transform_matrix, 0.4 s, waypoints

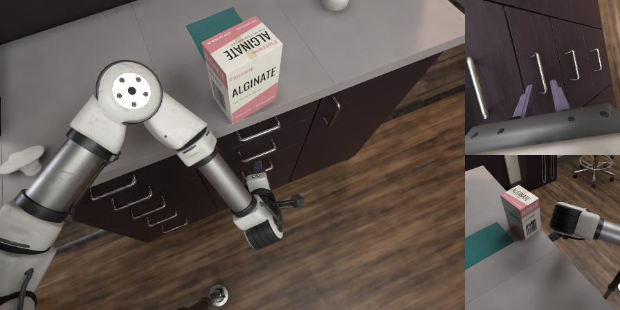R 384 -484 766, 74 -31 -59, -62 1 -78, 31. Camera 149 -363 1469, 40 -9 -91, -37 -93 -7
matrix: -0.251 -0.622 0.742 0.384 -0.950 0.013 -0.311 -0.484 0.184 -0.783 -0.594 0.766; gripper: 0.031

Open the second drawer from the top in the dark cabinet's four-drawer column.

matrix: -0.250 -0.622 0.742 0.443 -0.951 0.011 -0.310 -0.515 0.185 -0.783 -0.594 0.717
